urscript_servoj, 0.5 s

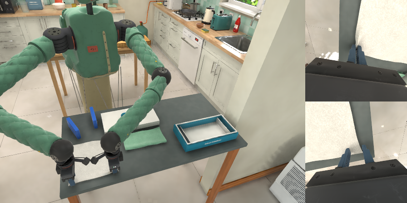R joints 73 56 -84 92 80 -82 -38, 820 -405 26, 0 0 -100, 97 -25 0, 36. L joints 78 1 -92 63 80 -83 -41, 866 -217 16, -1 0 -100, -97 25 1, 5. Torso joints 722. Base. Camera 1418 -381 876, -66 44 -61, 52 85 4
servoj([1.2773, 0.9708, -1.4706, 1.6124, 1.3888, -1.4306, -0.6681]) # right
rq_move(172) # right
servoj([1.3695, 0.0111, -1.6058, 1.0988, 1.4046, -1.4462, -0.7216]) # left
rq_move(244) # left
set_torso([0.722])
set_base([0.000, 0.000, 0.0000])

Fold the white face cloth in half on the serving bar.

servoj([1.2775, 0.9654, -1.4895, 1.6032, 1.3880, -1.4121, -0.6684]) # right
servoj([1.3685, 0.0104, -1.6070, 1.0965, 1.4018, -1.4427, -0.7220]) # left
rq_move(246) # left
set_base([0.000, 0.000, 0.0001])
